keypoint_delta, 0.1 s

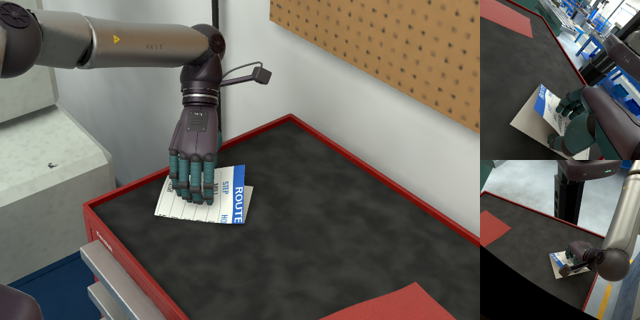R -44 702 849, 6 99 -11, -13 -10 -99, 40, tips 15 20 124, 21 74 126, 4 74 125, -13 75 122, -28 77 109. Camera 720, 1 60 80, 100 -1 0

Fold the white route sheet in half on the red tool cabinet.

R497504494506498516505504507t501500500i500500500m500500500r500500500l500500500
